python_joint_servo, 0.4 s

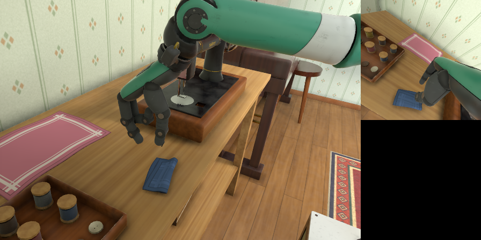R joints 69 38 57 -5 -70 19, 352 -680 93, 3 22 -97, 6 -97 -22, 15, tips 21 33 154, 23 83 155, 9 54 92. Camera 773 -415 424, -79 -36 -50, -46 89 8
arm.servo_j([1.203, 0.657, 0.989, -0.093, -1.230, 0.336])
arm.gripper.move(0.015)
arm.move_thumb(0.021, 0.033, 0.154)
arm.move_index(0.023, 0.083, 0.155)
arm.move_middle(0.009, 0.054, 0.092)

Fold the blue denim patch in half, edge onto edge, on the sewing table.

arm.servo_j([1.173, 0.488, 1.439, -0.152, -1.320, 0.343])
arm.gripper.move(0.016)
arm.move_thumb(0.021, 0.032, 0.153)
arm.move_middle(0.009, 0.054, 0.093)
